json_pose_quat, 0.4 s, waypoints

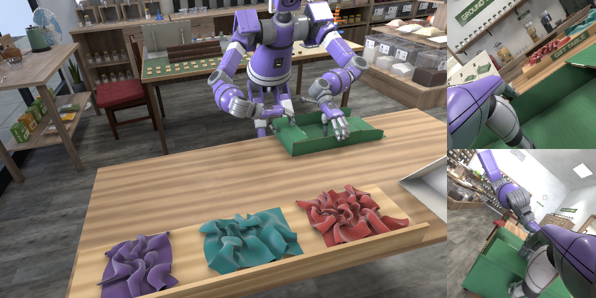R 560 -149 68, 1 48 -88, 1 88 48, 52, tips 15 14 125, 21 80 125, 4 80 125, -12 81 122. L 648 32 38, 40 2 -92, -91 -6 -40, 96, tips 15 9 124, 21 -102 125, 4 -102 125, -13 -102 122. Base. Camera 1519 -514 658, -82 9 -57, 16 98 -7
{"right": {"position": [0.560, -0.149, 0.068], "rotation": [0.003, 0.006, 0.968, 0.249], "gripper": 0.052, "thumb": [0.015, 0.014, 0.125], "index": [0.021, 0.080, 0.125], "middle": [0.004, 0.080, 0.125], "ring": [-0.012, 0.081, 0.122]}, "left": {"position": [0.648, 0.032, 0.038], "rotation": [0.148, -0.714, 0.669, -0.141], "gripper": 0.096, "thumb": [0.015, 0.009, 0.124], "index": [0.021, -0.102, 0.125], "middle": [0.004, -0.102, 0.125], "ring": [-0.013, -0.102, 0.122]}, "base": [0.000, 0.000, 0.000]}

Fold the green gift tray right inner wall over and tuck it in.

{"right": {"position": [0.561, -0.150, 0.049], "rotation": [0.000, -0.005, 0.982, 0.187], "gripper": 0.051}, "left": {"position": [0.647, 0.032, 0.033], "rotation": [0.147, -0.715, 0.670, -0.138], "gripper": 0.080, "thumb": [0.015, -0.002, 0.126], "index": [0.021, -0.097, 0.126], "middle": [0.004, -0.098, 0.125], "ring": [-0.013, -0.095, 0.122]}, "base": [0.001, 0.000, 0.000]}
